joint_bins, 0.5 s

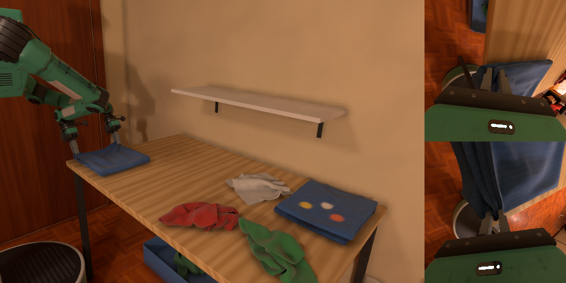R joints 54 -12 -110 73 62 -102 97, 360 91 36, 0 -52 -85, -1 -85 52, 16. L joints 39 27 -60 74 74 -61 30, 598 96 36, -1 -51 -86, 0 -86 51, 16. Torso joints 779. Base. Camera -160 -1362 584, 69 65 -32, 69 -72 4

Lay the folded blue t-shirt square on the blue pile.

134 129 136 140 130 134 132 36 135 137 124 143 117 115 145 37 128 128 128 128
